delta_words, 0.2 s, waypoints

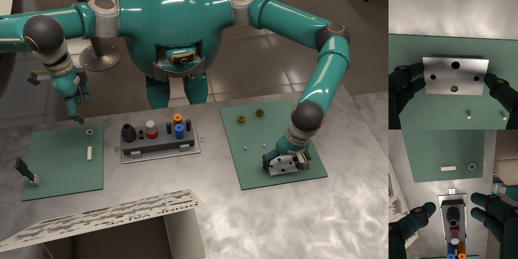R -292 615 493, 1 100 0, -14 0 99, 48, tips 0 -33 146, 12 32 146, -12 32 147. L 270 799 431, 0 100 0, -99 0 -16, 81, tips 0 52 146, 12 -46 147, -12 -46 146. Base. Camera 821, 1 82 57, 100 -1 0

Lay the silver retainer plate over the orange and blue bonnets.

R open 1t500500500i500499500m500500500 L close 16t500487500i500511500m500511500 B500500500
